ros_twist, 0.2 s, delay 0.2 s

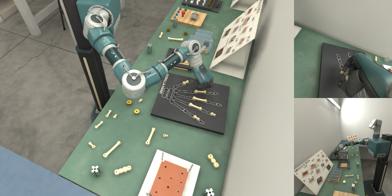R 603 -224 47, 2 5 -100, 77 -63 -1, 0, tips 18 36 106, 19 58 107, 7 44 66, -10 42 59, -22 41 54. Base. Camera 439 -959 877, -10 59 -80, 99 16 -1

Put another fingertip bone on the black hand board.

twist: {linear: {x: 0.115, y: -0.126, z: -0.010}, angular: {x: 0.02, y: -0.01, z: -1.33}}
gripper: {position: 0.000}
thumb: {thumb_x: 0.000, thumb_y: 0.000, thumb_z: 0.000}
index: {index_x: 0.000, index_y: 0.000, index_z: 0.000}
middle: {middle_x: 0.000, middle_y: 0.000, middle_z: 0.000}
ring: {ring_x: 0.000, ring_y: 0.000, ring_z: 0.000}
little: {little_x: 0.000, little_y: 0.000, little_z: 0.000}
cmd_vel: {linear: {x: 0.000, y: 0.000}, angular: {z: 0.00}}
